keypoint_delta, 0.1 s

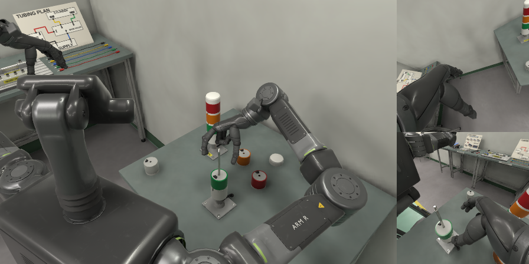R 35 565 599, -26 84 -48, -88 0 47, 76, tips 15 1 125, 24 92 125, 6 92 125, -10 40 64, -22 40 57. L -489 373 800, 0 100 0, -50 0 -86, 96, tips 15 12 123, 21 -106 124, 4 -106 125, -13 -107 122, -28 -104 102. Base. Camera 732, -3 62 78, 100 5 0

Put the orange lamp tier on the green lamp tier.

R511495510476502502493503529t500500500i500500500m500500500r500500502l500500502 L500500500 B500500500
